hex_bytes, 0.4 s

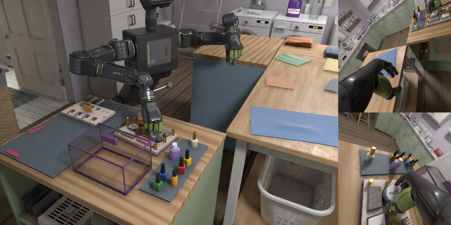R -48 648 948, 0 100 0, 34 0 -94, 29, tips 14 17 124, 15 77 126, 7 45 63, -10 43 56, -22 42 51. L 326 494 1398, 0 100 -1, -18 1 98, 32, tips 15 -23 124, 24 -70 125, 7 -70 125, -10 -41 66, -21 -39 60. Base. Camera 698, 0 50 87, 100 -1 0

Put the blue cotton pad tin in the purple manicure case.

8057FF83F800800800DB4800800800800800800800800800800800800800800800800800800800800800AA2800800800800800800800800800800800800800800800800800800
